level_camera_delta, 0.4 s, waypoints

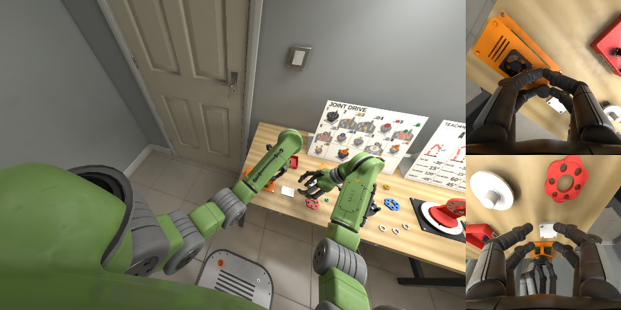R 319 644 321, -43 89 15, -33 0 -95, 31, tips 19 -24 147, 18 24 146, -18 23 146, -18 -23 147. L 185 644 388, -4 100 8, 92 1 40, 0, tips 18 4 145, 18 -5 145, -18 -16 145, -18 17 145. Base. Camera 705, 0 79 62, 100 0 0

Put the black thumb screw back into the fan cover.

R500500500500500500499i500500500m500500500r500500500 L502499501500515500501t500474482i500538471m500540474r500459475
